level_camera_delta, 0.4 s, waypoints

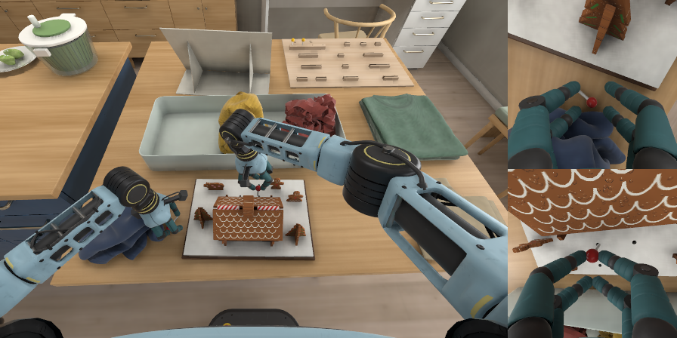R 15 604 373, 22 97 -4, -97 23 13, 12, tips 19 -14 131, 19 14 131, -19 7 128, -19 -7 129. L -235 643 260, 13 99 4, 33 0 -95, 29, tips 19 23 131, 19 -22 131, -19 -23 131, -19 23 131. Base. Head 0 55. Camera 687, 0 82 57, 100 0 0

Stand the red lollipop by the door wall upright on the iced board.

R503502502498500497488t500506498i500491496m500498499r500502498 L500500500500500500499t500500500i500500500m500500500r500500500 B500500500
